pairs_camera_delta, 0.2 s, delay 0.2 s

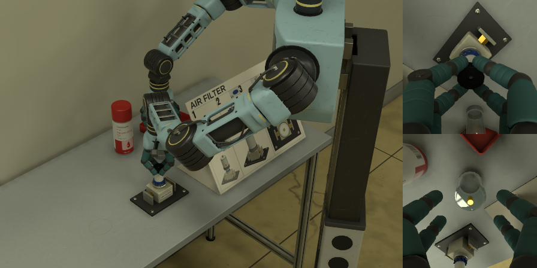R -128 -33 2116, 0 81 59, 99 -9 12, 63, tips 19 -40 131, 19 40 131, -19 40 131, -19 -40 131. L -123 97 1953, -1 81 59, -100 -5 5, 4, tips 19 10 130, 19 -10 130, -19 -9 130, -19 11 130. Base. Camera 2161, 1 -81 -59

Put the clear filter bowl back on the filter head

R: position x=-1 y=+46 z=+34 rotation rx=-0.2 ry=-0.2 rz=+0.4 grip=+1 thumb thumb_x=+0 thumb_y=-1 thumb_z=+0 index index_x=+0 index_y=+1 index_z=+0 middle middle_x=+0 middle_y=+0 middle_z=+0 ring ring_x=+0 ring_y=+0 ring_z=+0 | L: position x=-1 y=+0 z=+0 rotation rx=-0.5 ry=+49.8 rz=+36.0 grip=-4 thumb thumb_x=-1 thumb_y=-8 thumb_z=-4 index index_x=+0 index_y=+17 index_z=-8 middle middle_x=+0 middle_y=+15 middle_z=-7 ring ring_x=+0 ring_y=-15 ring_z=-7 | base forward=+0 left=+0 turn_left=+0.0
